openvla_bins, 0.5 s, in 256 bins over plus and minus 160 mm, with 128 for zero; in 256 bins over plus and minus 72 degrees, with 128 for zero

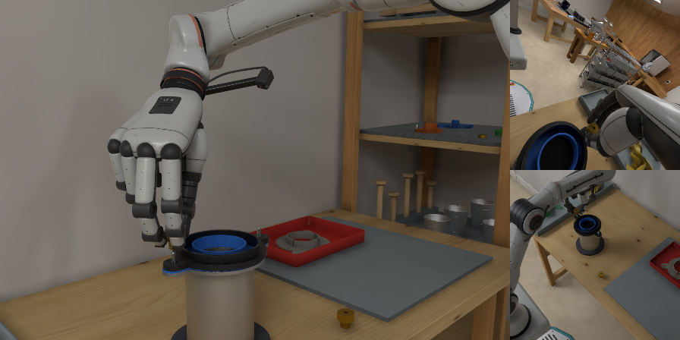R -107 80 684, -1 99 14, -27 14 -95, 18, tips 21 46 177, 34 86 178, 8 86 177, -14 61 79, -31 59 72. Base. Camera 404, 0 -98 -18

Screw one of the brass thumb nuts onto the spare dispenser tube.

126 131 129 128 128 128 6 128 128 128 128 128 128 128 128 128 128 128 128 128 128 128 128 128 128
